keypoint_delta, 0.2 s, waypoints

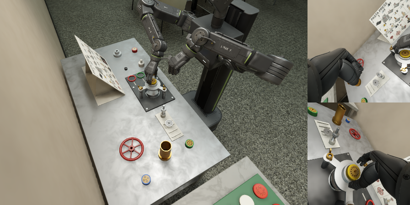R -8 776 764, 0 100 0, -52 0 -85, 58, tips 12 4 105, 20 75 106, 5 75 106, -8 34 55, -18 33 50. L 94 572 605, 0 100 1, 94 0 34, 0, tips 18 -37 67, 15 -39 104, 5 -37 62, -8 -34 55, -19 -33 50. Base. Camera 916, 0 80 60, 100 0 0

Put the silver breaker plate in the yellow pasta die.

R500480499503500504498500496t500500500i500500500m500500500r500500500l500500500 L500500500t500500500i499499500m500500500r500500500l500500500 B500500500
